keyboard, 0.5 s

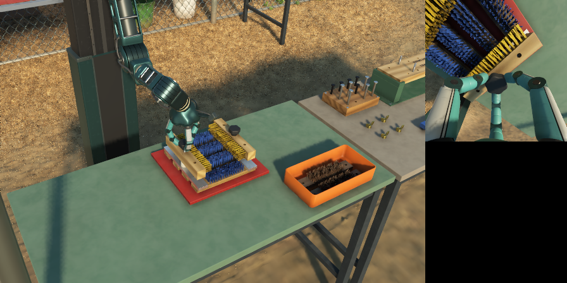R -58 907 1171, 0 100 0, -68 0 -74, 33, tips 0 -25 151, 22 13 151, -21 12 151. Base. Camera 1044, 2 61 79, 100 -4 0

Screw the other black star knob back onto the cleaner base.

> f9 s1 x15
